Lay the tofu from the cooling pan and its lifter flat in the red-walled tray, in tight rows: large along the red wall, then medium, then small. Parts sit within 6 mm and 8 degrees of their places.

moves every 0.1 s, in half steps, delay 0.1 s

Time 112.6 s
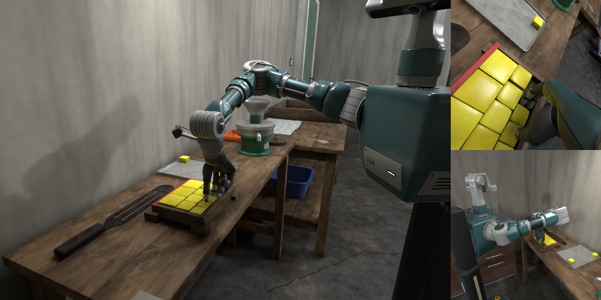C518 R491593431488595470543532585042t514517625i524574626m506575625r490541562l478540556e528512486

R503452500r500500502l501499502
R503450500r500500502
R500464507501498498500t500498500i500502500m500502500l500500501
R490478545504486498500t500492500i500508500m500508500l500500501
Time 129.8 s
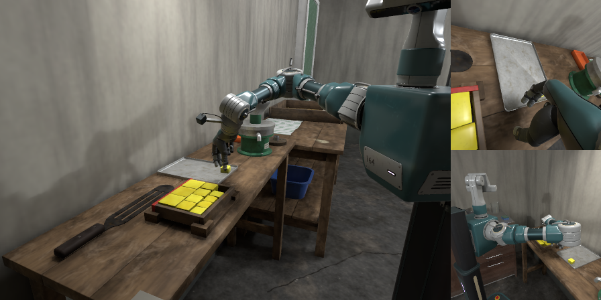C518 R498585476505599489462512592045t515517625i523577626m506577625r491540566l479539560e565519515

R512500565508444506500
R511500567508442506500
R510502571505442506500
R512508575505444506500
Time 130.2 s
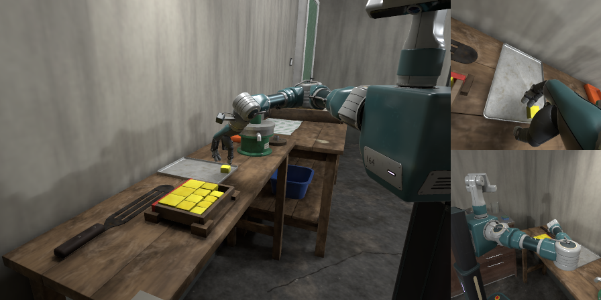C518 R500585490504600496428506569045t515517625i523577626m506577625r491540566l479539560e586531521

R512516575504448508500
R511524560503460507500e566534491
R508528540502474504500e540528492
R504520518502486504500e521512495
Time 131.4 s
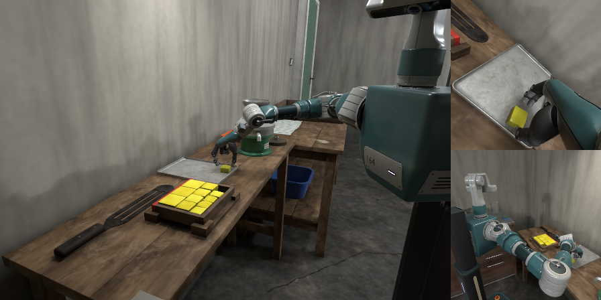C518 R501597508499600500406499533045t515517625i523577626m506577626r491540566l479539560e606541520

hold
R502500497
Rt501504500i500496500m500497500
Rt501506500i500494500m500495500
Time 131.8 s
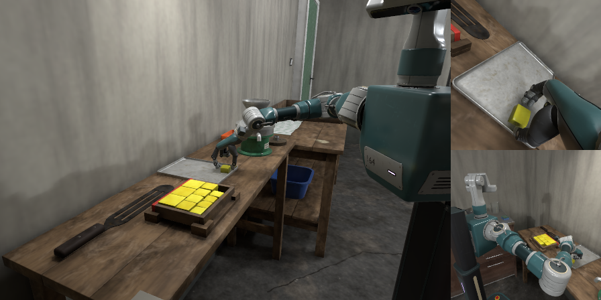C518 R502599508499600500405499533045t514517624i523577626m506577625r491540566l479539560e606540520

R501500498i500494500m500495500
Rt500505500i500494500m500495500
Rt500505500i500494500m500495500
Rt500505500i500493500m500495500
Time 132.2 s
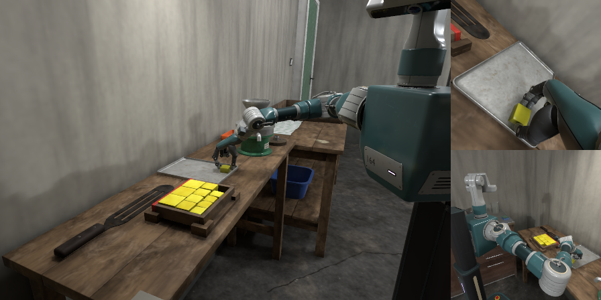C518 R502599508499600500406499533033t515522625i523570626m506571626r491540566l479539560e606540520

Rt500501500i500498500m500499500
Rt500505499i500497499m500498499r500500499l500500499
Rt501506499r500500497l500500497
Rt501508499i500495499m500497499
Rt501507499r500500497l500500497
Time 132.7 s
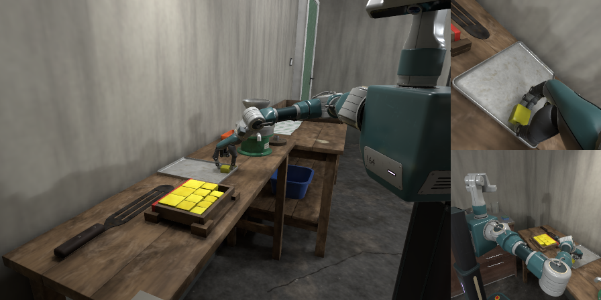C518 R502599508499600500406499533031t515522625i524568626m506569625r491540565l479539559e606540520

R501494498
R501478498
R500456493500502500500i499495499m500497499r499501498l500501499
R499438474500518500500
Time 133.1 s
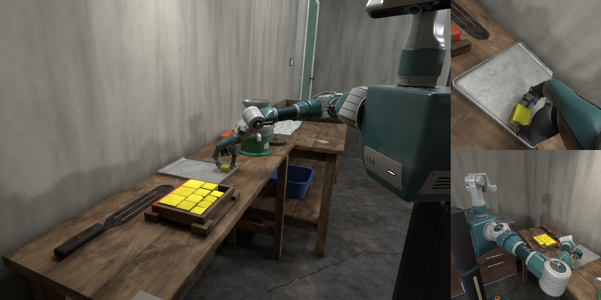C518 R502597508499600500405499533031t515522625i524568626m507569625r491540562l479539556e606540520

R498432452500536500500
R497448436501550498500
R495470428501556498500
R497488426500558500500
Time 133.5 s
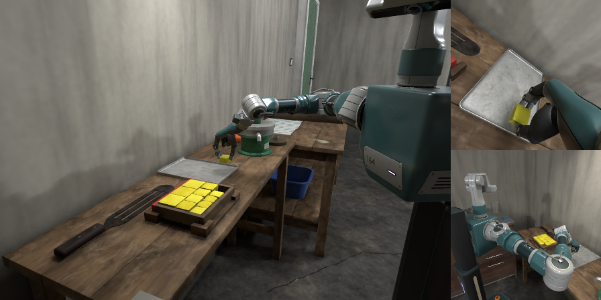C518 R501585500499600500415500553031t515522625i524568626m507569625r490541561l478540555e599537521

R497496429500558500500
R498498432501558498500
R498500432501556498500e381444471
R496500433500556500500e385448461
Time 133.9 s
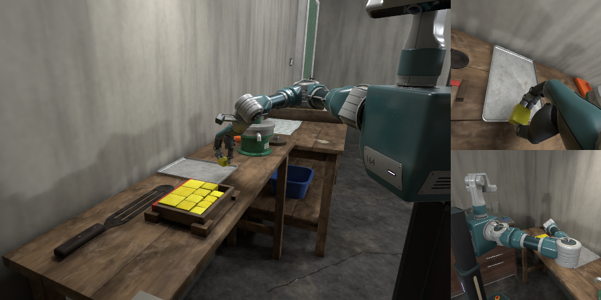C518 R501584486500600500444500583031t515522625i524568626m507569625r490541561l478540555e577527519

R497496436500558500500
R500500436498558499500
R499500433500558497500
R499500430500556497500e413480442
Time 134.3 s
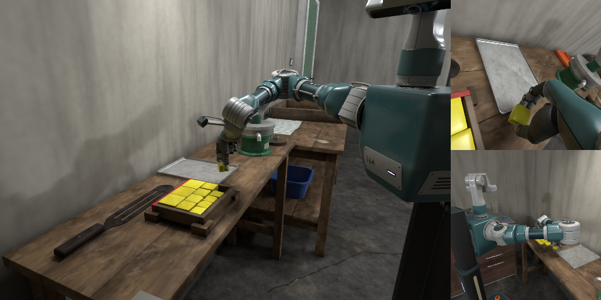C518 R500584472500600500482500598031t515522625i524568626m507569625r490541561l478540555e555518510

R497498426498556499500e421470435
R498500424498556499500e427462427
R498502424500552500500e438470433
R498504434500540500500e451490445
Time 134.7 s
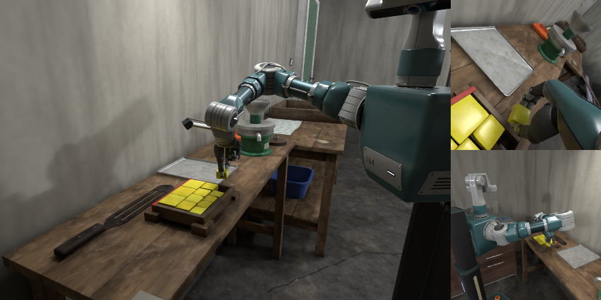C518 R499584457501600500523500597031t515522625i524568626m507569625r490541561l478540555e537512496

R500508448497526500500e469502465
R501506471497512500500
hold
R501500498500500500500
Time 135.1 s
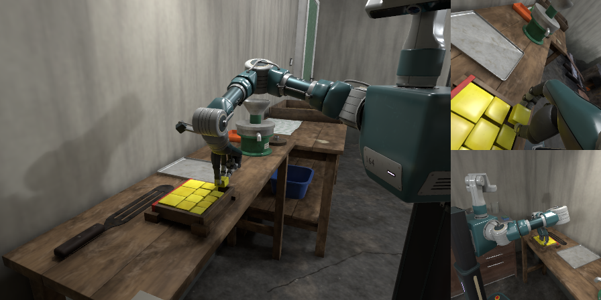C518 R499586447501600499543500590031t515522625i524568626m507569625r490541561l478540555e529511487

hold
R501498498501500498500
R501498498505502486500e486492478
R500502497512502474500e473486458
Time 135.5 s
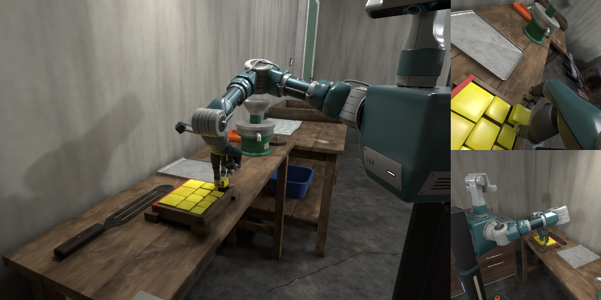C518 R499586447501600500544500590031t515522625i524568626m507569625r490541561l478540555e529511487

R495510496512502474500
R496518495508500481500
R495514496504500491500
R496504495
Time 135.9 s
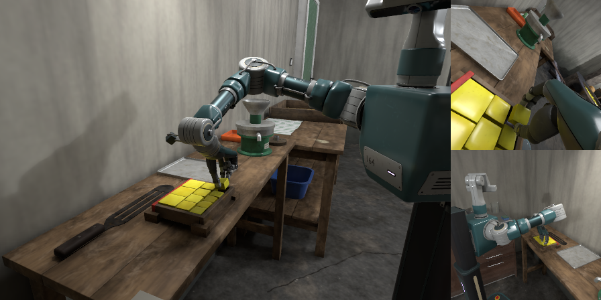C518 R498588447518598506544486589031t515522625i524568626m507569625r490541561l478540555e524511479

R498502496498500503500
R504506498496500509500
R507506500494500518500t502507499
R509504501492500524500
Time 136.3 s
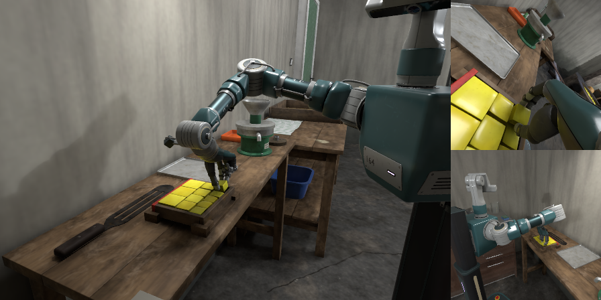C518 R498589446517598506544488589031t515522625i524568626m507569625r490541561l478540555e523511479

R510504503492500521500
R510508503496500516500
R507506500499500509500
hold
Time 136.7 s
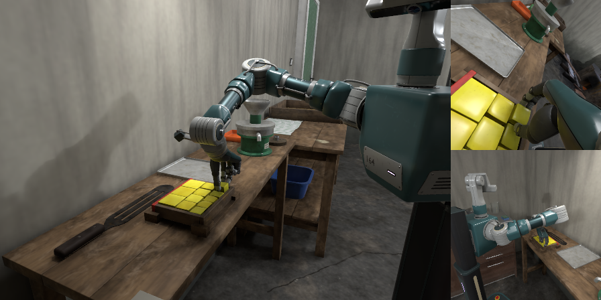C518 R499591447502600501545499589031t516522625i524568626m507569625r490541561l478540555e527511485

hold
R501500498500500500500
hold
hold
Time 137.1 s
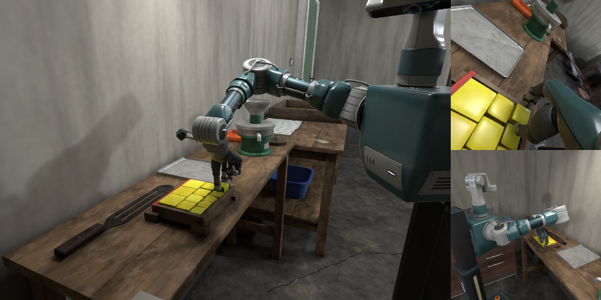C518 R499591447500600500545500589031t516522625i524568626m507569625r490541561l478540555e528511486

hold
Rt500506499i499496499m500498500
Rt500502500i500498500m500499500
Rt500499500i500501500m500501500
Ri500501500
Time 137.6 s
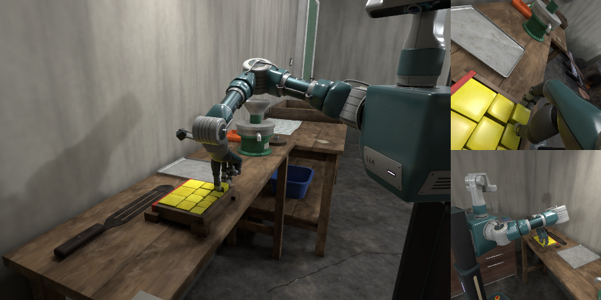C518 R499591447500600500545500589032t516522625i524569626m507569626r490541561l478540555e528511486

Rt500498500i500502500m500502500
Rt500497500i500502500m500502500
Rt500495500i500505500m500504500
Rr500500502l500500502
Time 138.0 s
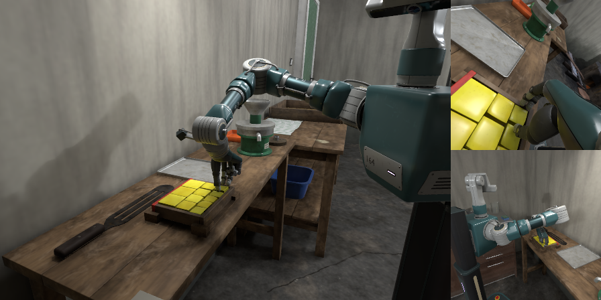C518 R499591447500600500545500589036t516520625i524571626m507572626r490541561l478540555e528511485

Rt499497499i500503499r500499504
Rr500499504
Ri500500499r500500502l500500502
Rt499501500r500500502
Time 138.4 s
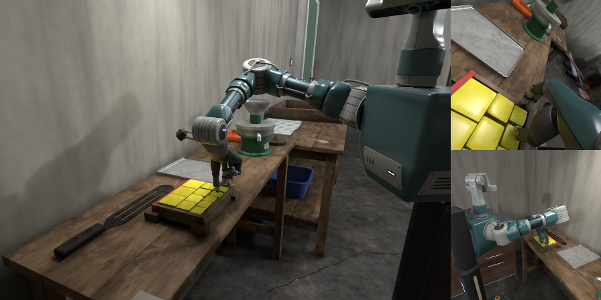C518 R499591447500600500545500589043t515517624i524575625m507574626r490540564l478540557e528511485

hold
Rl501499501
Rt500501500
R501496498t500501500
R503482500
R503462500t500502500
R504446498
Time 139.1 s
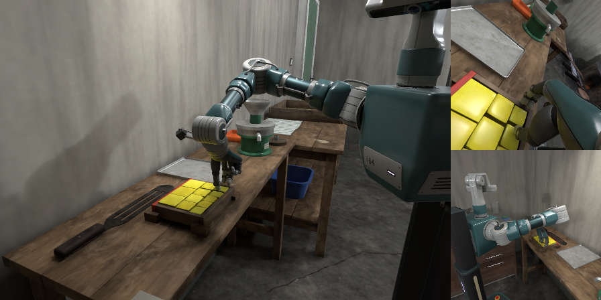C518 R499590447500600500545500589041t515518624i524574625m507574626r490540566l479539559e528510486

R502440497t500498500i500502500m500502499
R502442497500484500500t500492500i500508500m500508499e516458499
R501448498500466500500t500487500i500513500m500513500e521448498
R501452498500452500500t500484500i500516500m500517500e524458505
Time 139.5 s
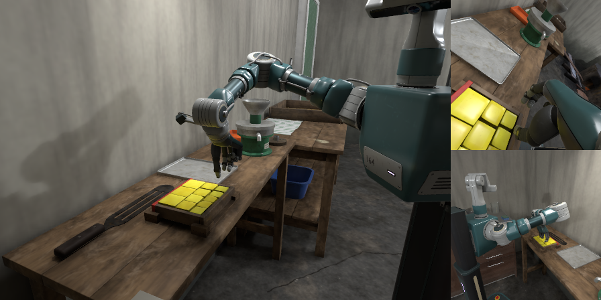C518 R499578447500600500541500591045t515517624i524577625m507577625r490540566l479539559e531504487

R503452500500446500500t500482500i500516500m500517500
R503456500502446501500t500482499i499513500m500517500
R501462498502448501500t500487499i499510500m499513500
R502476497500458500500t500493499i500506500
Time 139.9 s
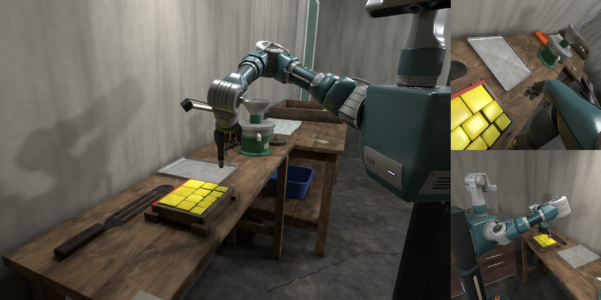C518 R499568447500600500505500600088t515495624i524598625m507599625r490540566l479539559e537497489

R502490497500470500500i500505499m500503500
R502498497500484500500
hold
R501498498
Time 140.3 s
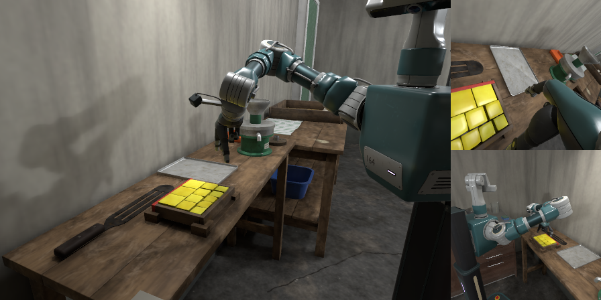C518 R499565447500600500482500598096t515488623i524605625m506606625r490540566l479539559e540496492

hold
hold
hold
hold
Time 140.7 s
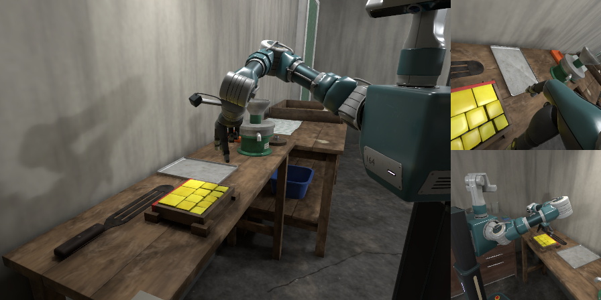C518 R499565447500600500481500598096t515488623i524606624m507606625r490540566l479539559e540496492

hold
hold
hold
hold
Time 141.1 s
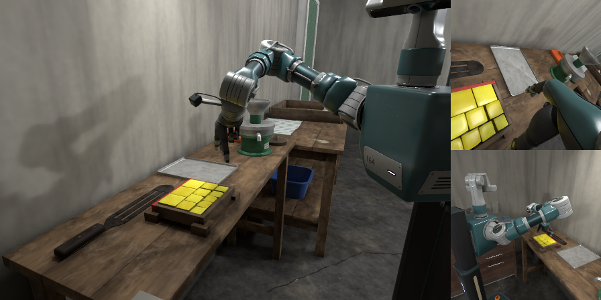C518 R499565447500600500482500598096t515488623i524606624m507606625r490540566l479539559e540496492

done
